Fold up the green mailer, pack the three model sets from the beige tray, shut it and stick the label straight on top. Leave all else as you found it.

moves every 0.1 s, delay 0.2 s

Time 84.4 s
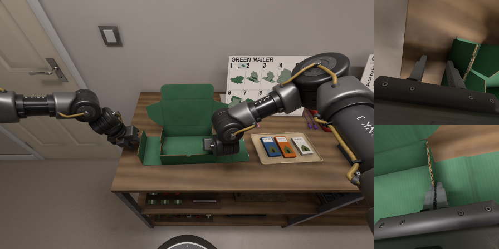C549 R527651353497582557600500505003e575554329 L442653352525595518597474503043e377557311 E500549

L512482503509497487500
L517483503509496484500
L519486502508496483500
L513491502505497488500
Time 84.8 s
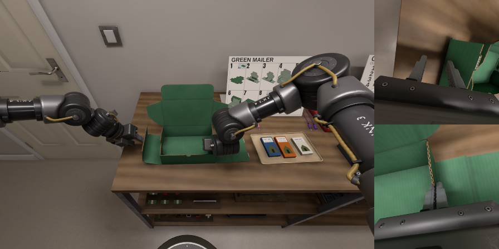C549 R527651353497582557600500505003e576554329 L446647353537589528592461502043e372557307 E500549

L505497501
L502500501501500499500
hold
hold
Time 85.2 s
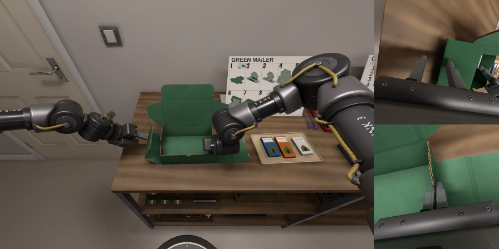C549 R527651353497582557600500505003e576554329 L450643353547581535586449503043e367561302 E500549

hold
L510497501503498494500
L521492502506496489500
L527491502507495488500
L530493503506495490500
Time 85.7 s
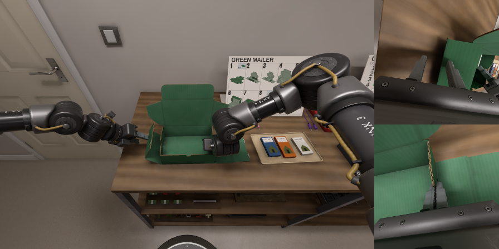C549 R527651353497582557600500505003e576554329 L451642353549578538584446502043e366562301 E500549

L531496503505496493500e512513509
L532498503504497496500
L529501504503498499500
L524503505
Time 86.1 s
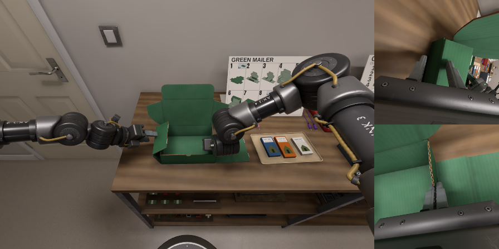C549 R527651353497582557600500505003e576554329 L463638354557567548575434502043e367569301 E500549

L516502505500499504500
L511502504500499509500
L507503503500500516500
L505506502499500522500
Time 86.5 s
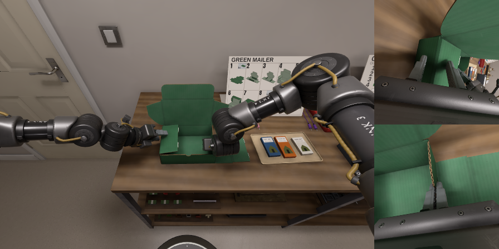C549 R527651353497582557600500505003e576554329 L473638355556565551575434502043e375571307 E500549

L503507502499500524500
L502509502499500524500e556470533
L499512502499500523500
L496514502499500522497
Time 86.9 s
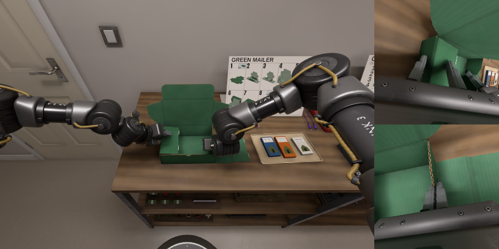C549 R527651353497582557600500505003e576554329 L475639356536578551590456503043e389562318 E500549

L492516501499500520503
L492514501499500518500
L494510501499500512500
L496505501500499505496
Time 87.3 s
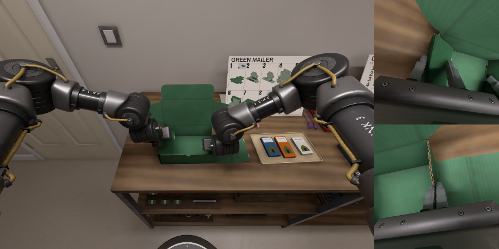C549 R527651353497582557600500505003e575554329 L474644356512585551599484502044e410555327 E500549

L497502501
hold
hold
hold
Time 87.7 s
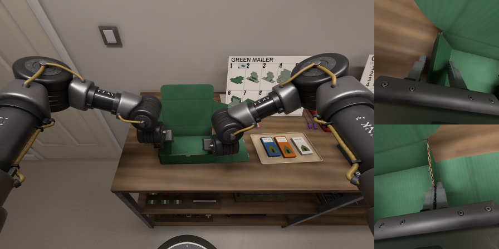C549 R527651353497582557600500505003e575554329 L472646356504586550600494503043e417555328 E500549

hold
hold
L497504500500500502466
L495507499500500503500
L494509498500500504500
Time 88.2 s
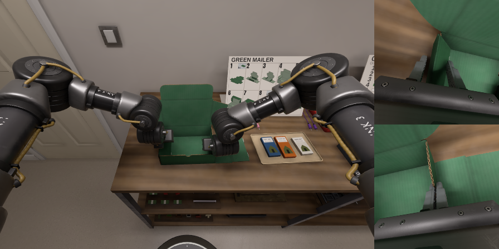C549 R527651353497582557600500505002e575554329 L472646356503586550600494503043e417555328 E500549

L492509499500499504500
L494512500
L498514500
L498516500
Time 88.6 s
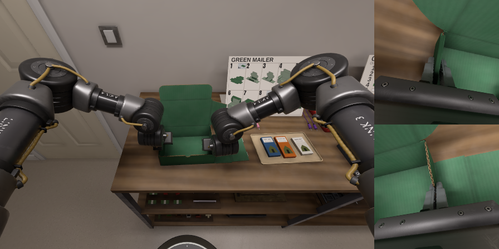C549 R526651353497582557600500505002e575554329 L470649355499586551600499504011e419556329 E500549

L498514500
L498514500
L498515501499501501500
L498516501
